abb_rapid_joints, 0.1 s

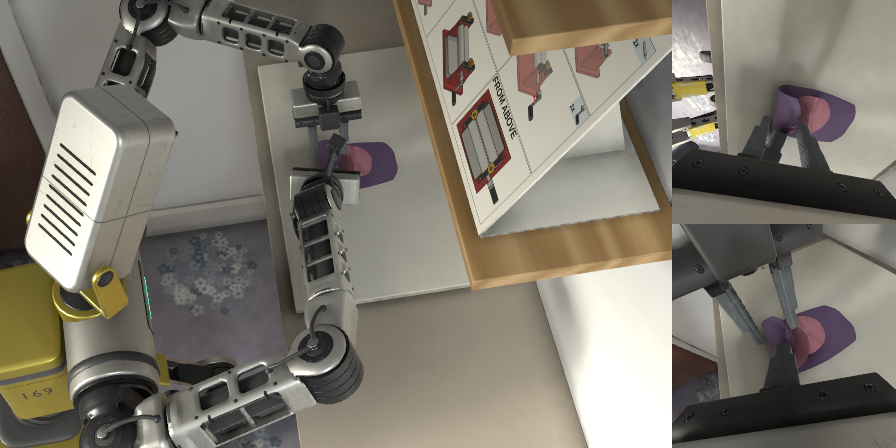R joints 105 1 -101 87 -95 30 -154, 443 231 889, 26 75 -60, 94 -33 0, 0. L joints -46 129 52 94 125 -83 -61, 449 265 907, -2 -17 -98, 100 -7 0, 38. Torso joints 231. Base. Camera 245 -801 2274, 11 55 -83, 97 -23 -3
T_ROB_R: MoveAbsJ [105.2,0.9,-101.1,87.4,-95.3,29.7,-153.6], vmax, fine, tool0;
T_ROB_R: g_MoveTo 0.0;
T_ROB_L: MoveAbsJ [-45.8,129.0,52.4,93.8,124.8,-83.3,-61.3], vmax, fine, tool0;
T_ROB_L: g_MoveTo 37.6;
Set_torso [230.6];
Set_base [0.0,0.0,0.0];

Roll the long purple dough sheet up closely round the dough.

T_ROB_R: g_MoveTo 0.4;
T_ROB_L: MoveAbsJ [-44.9,127.9,52.1,95.7,124.5,-83.1,-60.4], vmax, fine, tool0;
Set_base [-0.2,0.0,0.0];
